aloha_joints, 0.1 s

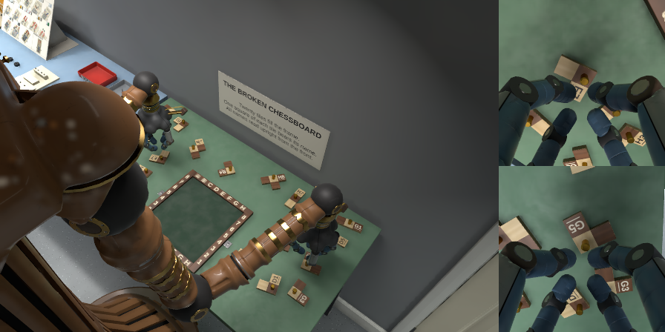R joints 55 7 -38 103 5 -108 130, 541 -411 99, 0 0 -100, -83 -55 0, 25, tips 0 -22 179, 23 0 179, 0 22 178, -23 0 179. L joints 23 2 -19 107 1 -109 93, 546 281 100, 0 0 -100, 12 -99 0, 25, tips 0 23 179, 22 0 178, 0 -22 179, -22 0 178. Torso joints 557. Base. Camera -51 -607 1202, 51 39 -77, 63 -77 3
[0.409, 0.043, -0.333, 1.860, 0.015, -1.897, 1.615, 0.13, 0.000, 0.023, 0.179, 0.022, 0.000, 0.178, 0.000, -0.022, 0.179, -0.022, 0.000, 0.178, 0.962, 0.116, -0.658, 1.796, 0.081, -1.884, 2.276, 0.13, 0.000, -0.022, 0.179, 0.023, 0.000, 0.179, 0.000, 0.022, 0.178, -0.023, 0.000, 0.179, 0.557, 0.000, 0.000, 0.000]

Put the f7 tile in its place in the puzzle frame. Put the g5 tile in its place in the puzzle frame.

[0.392, 0.046, -0.316, 1.868, 0.016, -1.908, 1.616, 0.13, 0.000, 0.023, 0.178, 0.023, 0.000, 0.179, 0.000, -0.023, 0.178, -0.023, 0.000, 0.179, 0.953, 0.118, -0.650, 1.807, 0.081, -1.897, 2.276, 0.13, 0.000, -0.022, 0.179, 0.023, 0.000, 0.178, 0.000, 0.023, 0.178, -0.023, 0.000, 0.178, 0.532, 0.000, 0.000, 0.000]
